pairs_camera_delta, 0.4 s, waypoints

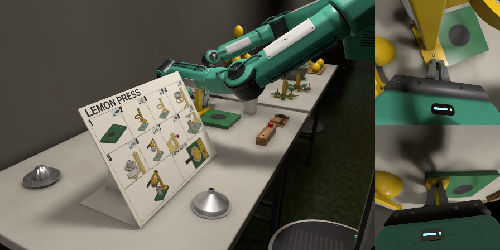R 73 -94 1413, -16 98 -11, 96 12 -26, 9. L 17 -58 1324, 44 70 57, 50 34 -80, 9. Base. Camera 500, 0 -92 -39

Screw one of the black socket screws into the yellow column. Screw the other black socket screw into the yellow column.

R: position x=+1 y=+0 z=+1 rotation rx=-0.5 ry=+24.8 rz=+10.5 grip=+14 | L: position x=+1 y=+1 z=+3 rotation rx=-0.4 ry=+32.6 rz=+13.6 grip=+15 | base forward=+0 left=+0 turn_left=+0.0
